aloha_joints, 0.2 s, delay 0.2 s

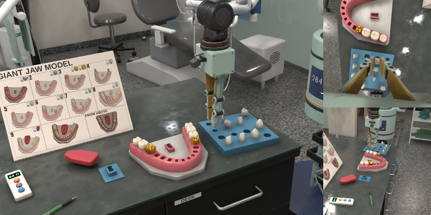R joints -2 42 127 1 11 7, 635 22 84, 1 0 -100, -9 -100 0, 23. Torso joints 155. Base. Camera 1235 996 689, -35 -83 -45, -91 42 -6
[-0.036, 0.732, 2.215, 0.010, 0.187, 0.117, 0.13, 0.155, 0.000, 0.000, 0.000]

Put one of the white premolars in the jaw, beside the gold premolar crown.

[-0.082, 0.686, 2.112, 0.007, 0.344, -0.279, 0.00, 0.155, 0.000, 0.000, 0.000]
